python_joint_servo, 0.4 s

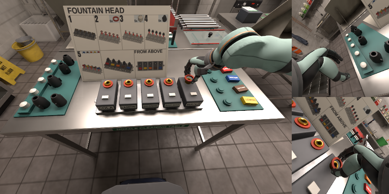R joints 97 83 -73 120 90 -73 77, 553 -211 87, 0 0 -100, 98 21 0, 33, tips 13 15 104, 17 61 105, 3 60 106. L joints 104 125 -84 118 105 -68 56, 462 483 142, 0 0 -100, -96 -26 0, 42, tips 12 -12 104, 18 -67 105, 4 -67 105. Torso joints 131. Base. Head -3 37. Camera 224 -4 406, 59 -5 -80, -6 -100 2
right.servo_j([1.694, 1.443, -1.272, 2.102, 1.574, -1.278, 1.341])
right.gripper.move(0.033)
right.move_thumb(0.013, 0.015, 0.104)
right.move_index(0.017, 0.061, 0.105)
right.move_middle(0.003, 0.060, 0.106)
left.servo_j([1.810, 2.181, -1.469, 2.064, 1.837, -1.178, 0.976])
left.gripper.move(0.042)
left.move_thumb(0.012, -0.012, 0.104)
left.move_index(0.018, -0.067, 0.105)
left.move_middle(0.004, -0.067, 0.105)
torso.move(0.131)
base.move(0.000, 0.000, 0.000)
head.move(-0.059, 0.648)

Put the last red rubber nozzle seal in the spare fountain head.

right.servo_j([1.663, 1.432, -1.279, 2.103, 1.527, -1.255, 1.350])
right.gripper.move(0.019)
right.move_thumb(0.013, 0.018, 0.104)
right.move_index(0.018, 0.059, 0.105)
right.move_middle(0.003, 0.058, 0.105)
